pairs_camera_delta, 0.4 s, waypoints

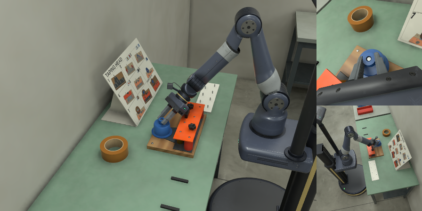R 19 63 1470, -66 74 11, -45 -51 73, 27. Base. Camera 997, -1 -81 -58

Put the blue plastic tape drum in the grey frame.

position x=-1 y=+0 z=+0 grip=+15 | base forward=+0 left=+0 turn_left=+0.0
